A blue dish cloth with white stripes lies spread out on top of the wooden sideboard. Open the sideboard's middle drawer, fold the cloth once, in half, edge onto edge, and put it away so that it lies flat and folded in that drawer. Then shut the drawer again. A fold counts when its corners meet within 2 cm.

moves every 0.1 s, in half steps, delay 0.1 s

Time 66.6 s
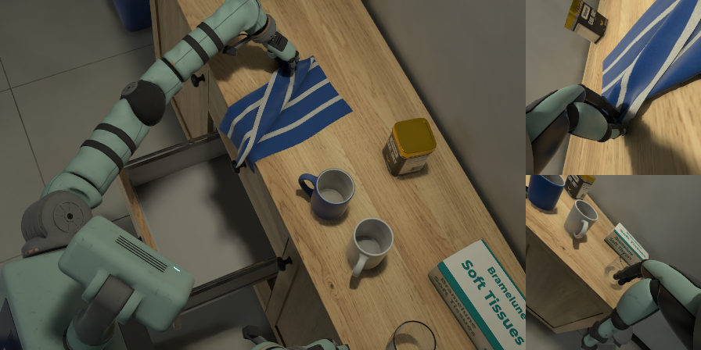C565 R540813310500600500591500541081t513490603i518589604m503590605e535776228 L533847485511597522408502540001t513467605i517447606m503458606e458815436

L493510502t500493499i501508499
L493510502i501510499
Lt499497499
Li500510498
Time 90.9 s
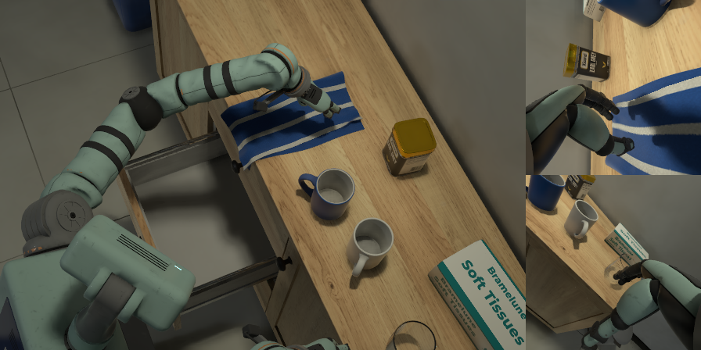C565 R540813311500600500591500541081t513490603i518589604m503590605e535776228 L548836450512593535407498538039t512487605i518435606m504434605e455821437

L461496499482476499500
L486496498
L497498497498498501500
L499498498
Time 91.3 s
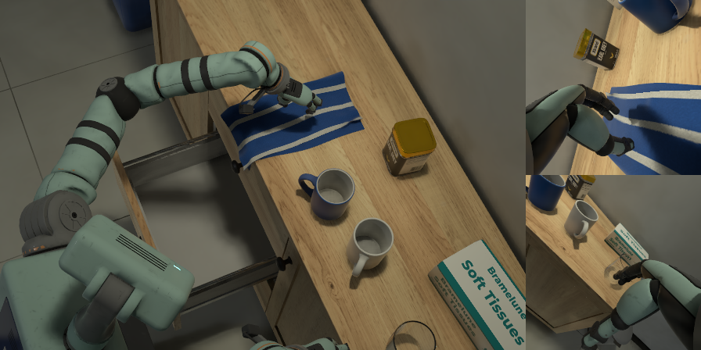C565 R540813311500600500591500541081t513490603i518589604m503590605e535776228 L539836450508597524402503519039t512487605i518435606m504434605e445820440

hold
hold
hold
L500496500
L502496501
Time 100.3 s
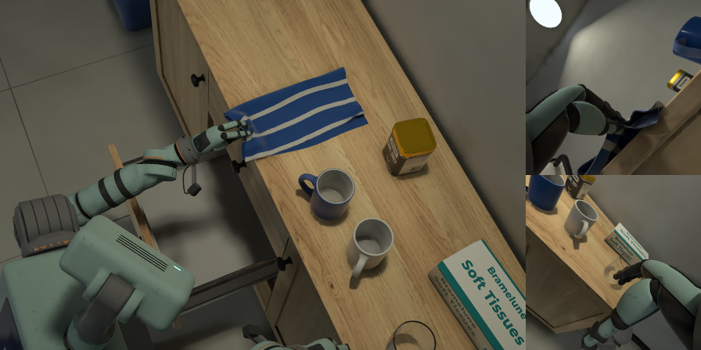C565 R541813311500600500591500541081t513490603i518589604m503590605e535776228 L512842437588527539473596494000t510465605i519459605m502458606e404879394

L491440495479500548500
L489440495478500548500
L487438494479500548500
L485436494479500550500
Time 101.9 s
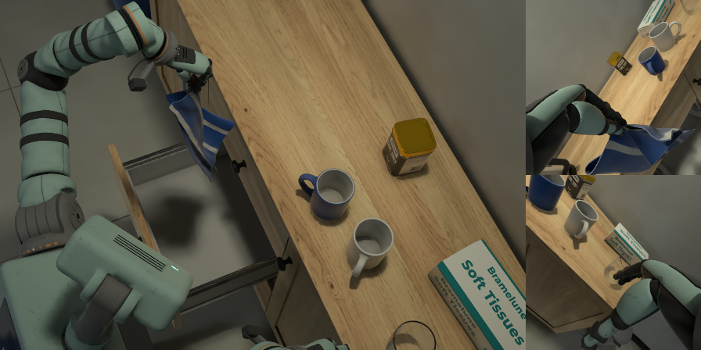C565 R540813310500600500591500541081t513490603i518589604m503590605e535776228 L484793433504600501400504493000t509464605i518460605m502457607e411803442

L473546513502548509500e504550501
L481556515502548507500e496546499
L487560517503548505500e488536497
L490562520503548505500e491530495
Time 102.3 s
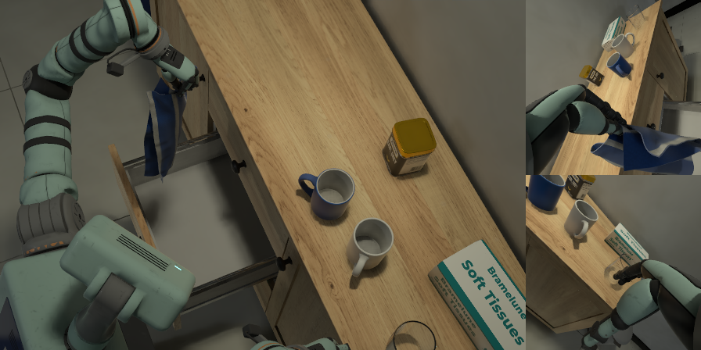C565 R540813311500600500591500541081t513490603i518589604m503590605e535776228 L478802436499600502404499529000t509464605i518460605m502456607e411814443

L490562520503548505500e491522495
L490562518503548503500e487512496
L490560518503546503500e486502498
L490558518503546503500e494502498
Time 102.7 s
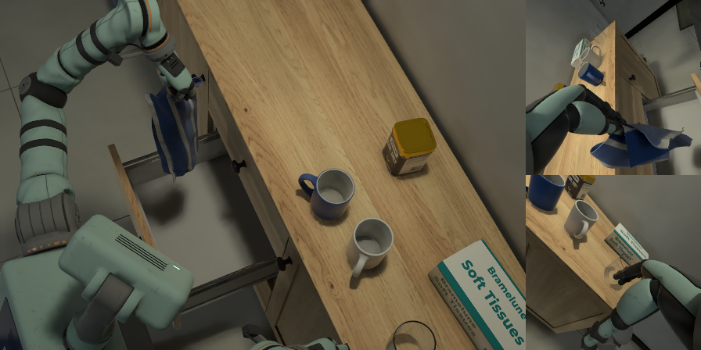C565 R540813311500600500591500541081t513490603i518589604m503590605e535776228 L476817441497600504421496562000t509464605i518460605m502456607e408819441

L489560517503546505500e496494499
L489560517503548505500e482454499
L491558516506544502500e485440502
L493534508504526499500
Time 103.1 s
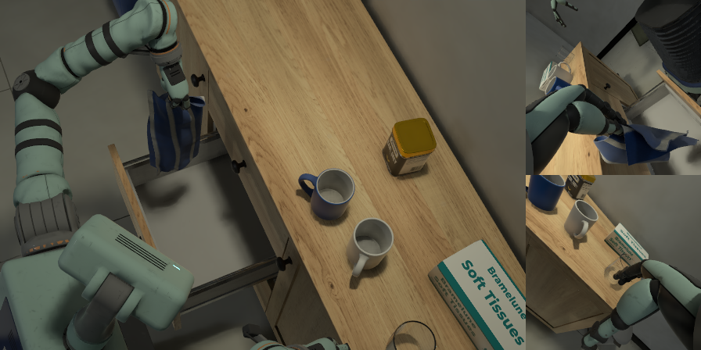C565 R540813311500600500591500541081t513490603i518589604m503590605e535775228 L474831446496600506449492586000t509464605i518460605m502456607e404815441

hold
hold
L497494497502500501500
L497496497
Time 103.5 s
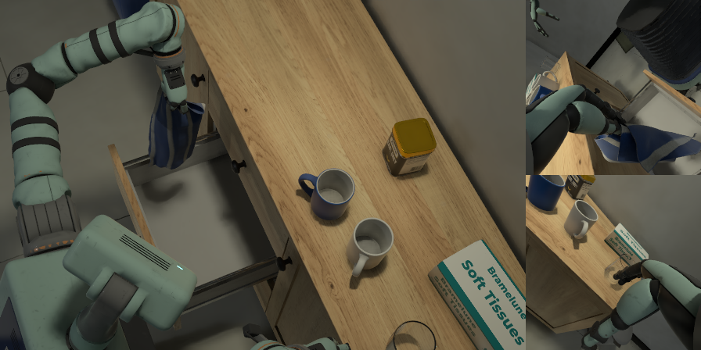C565 R541813311500600500591500541081t513490603i518589604m503590605e535776228 L474836447497600508459491591000t509464605i518460605m502456607e403812441

hold
hold
hold
hold
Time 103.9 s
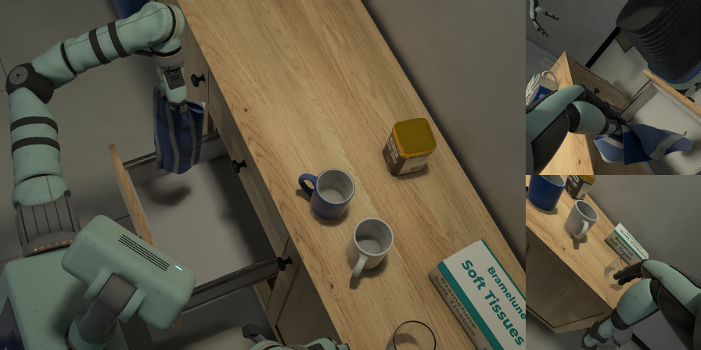C565 R540813311500600500591500541081t513490603i518589604m503590605e535776228 L473836447497600509459491591000t509464605i518460605m502456607e403812441

hold
hold
hold
hold
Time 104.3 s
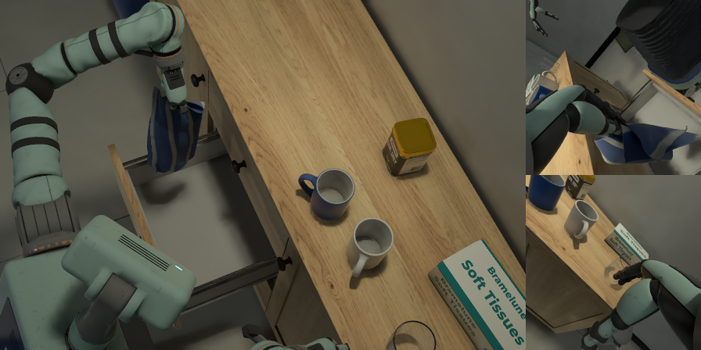C565 R540813311500600500591500541081t513490603i518589604m503590605e535776228 L473836447497600509459491591000t509464605i518460605m502456607e403812441

hold
hold
hold
hold
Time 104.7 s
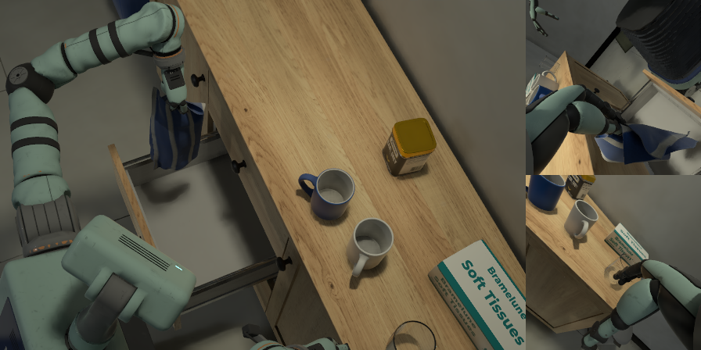C565 R540813311500600500591500541081t513490603i518589604m503590605e535776228 L473836447497600509459491591000t509464605i518460605m502456607e403812441

hold
hold
hold
hold
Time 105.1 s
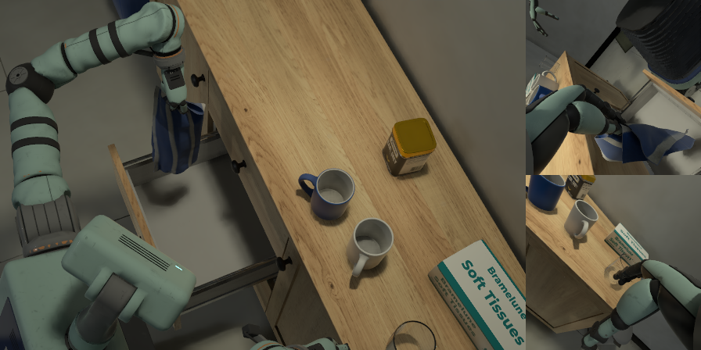C565 R540813311500600500591500541081t513490603i518589604m503590605e535776228 L473836447497600509459491591000t509464605i518460605m502456607e403812441

hold
hold
hold
hold
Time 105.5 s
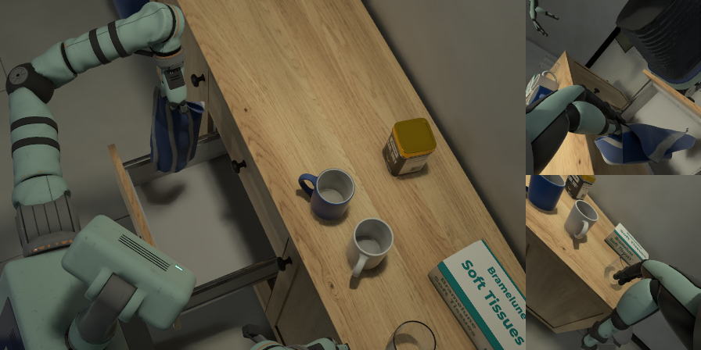C565 R540813311500600500591500541081t513490603i518589604m503590605e535776228 L473836447497600509459491591000t509464605i518460605m502456607e403812441

hold
hold
hold
hold
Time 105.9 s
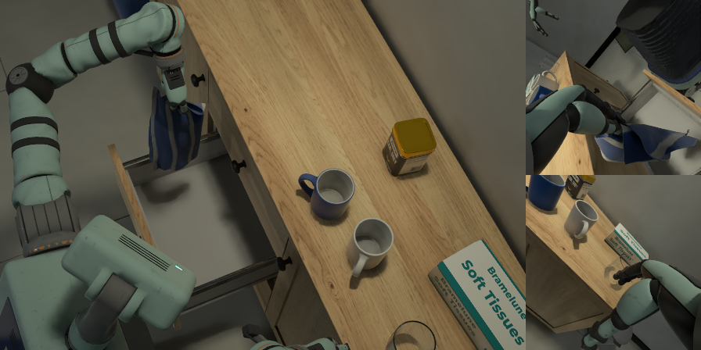C565 R540813311500600500591500541081t513490603i518589604m503590605e535776228 L473836447497600509459491591000t509464605i518460605m502456607e403812441

hold
hold
hold
hold
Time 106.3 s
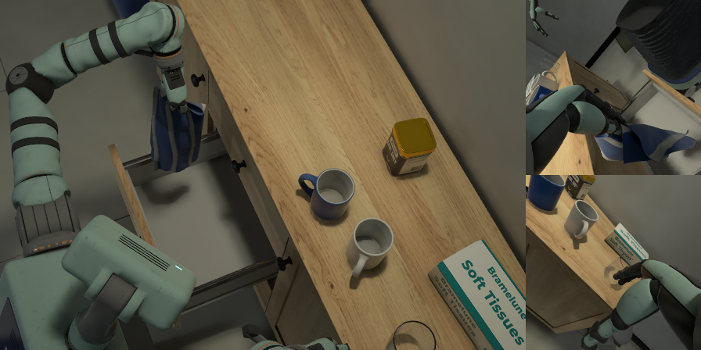C565 R540813311500600500591500541081t513490603i518589604m503590605e535776228 L473836447497600509459491591000t509464605i518460605m502456607e403812441

hold
hold
hold
hold
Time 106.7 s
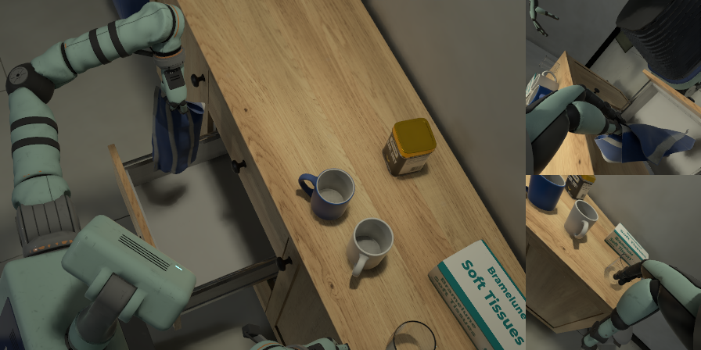C565 R540813311500600500591500541081t513490603i518589604m503590605e535776228 L473836447497600509459491591000t509464605i518460605m502456607e403812441

hold
hold
hold
hold
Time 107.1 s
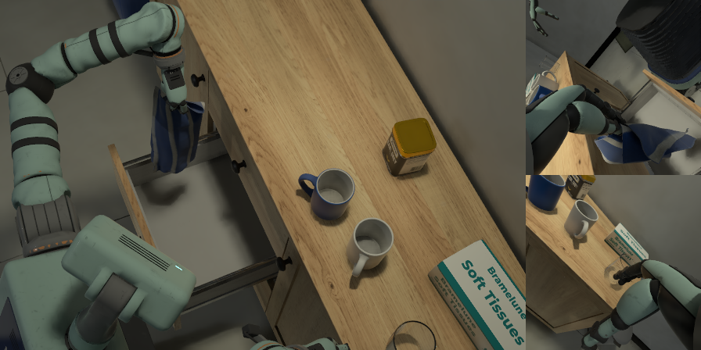C565 R540813311500600500591500541081t513490603i518589604m503590605e535776228 L473836447497600509459491591000t509464605i518460605m502456607e403812441

hold
hold
hold
hold
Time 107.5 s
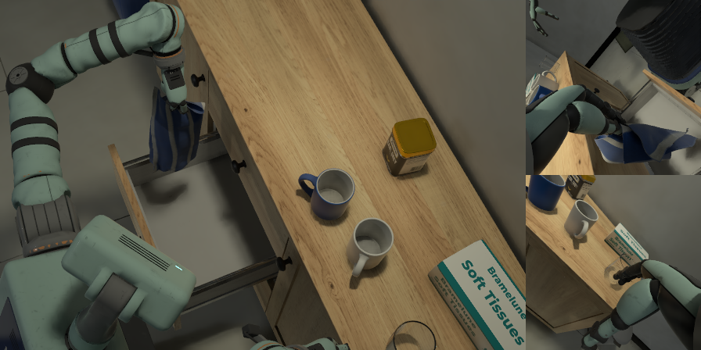C565 R540813311500600500591500541081t513490603i518589604m503590605e535776228 L473836447497600509459491591000t509464605i518460605m502456607e403812441

hold
hold
hold
hold
hold
